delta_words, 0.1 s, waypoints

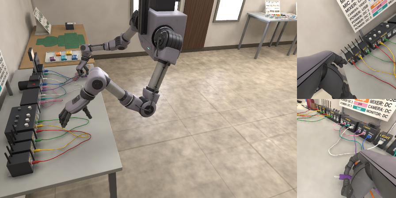R -488 876 1534, 29 94 -20, -71 7 -70, 1, tips 15 34 108, 21 54 109, 5 45 62, -12 43 56, -28 40 51. L -291 634 721, 0 100 0, 94 0 35, 96, tips 15 12 123, 26 -106 124, 5 -106 125, -16 -106 122, -40 -102 103. Base. Camera 897, 4 57 82, 100 -6 0

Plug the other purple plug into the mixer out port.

R left 1 up 25 near 12 tipaway 2 cw 13 tipleft 2 close 1t503510496i499491495m500500500r500500500l500500500 L down 1t500500500i500500500m500500500l500500500 B500500500
